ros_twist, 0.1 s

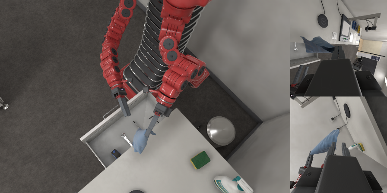R 546 348 366, 33 94 -10, -54 10 -84, 22. L 571 501 574, 74 29 -60, 56 22 80, 2. Camera 738 561 1395, -29 -21 -93, -75 66 9

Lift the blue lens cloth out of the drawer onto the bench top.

right_twist: {linear: {x: 0.004, y: 0.002, z: -0.008}, angular: {x: -0.23, y: -0.67, z: 0.03}}
right_gripper: {position: 0.022}
left_twist: {linear: {x: 0.000, y: 0.006, z: 0.003}, angular: {x: 0.02, y: -0.02, z: 0.22}}
left_gripper: {position: 0.000}
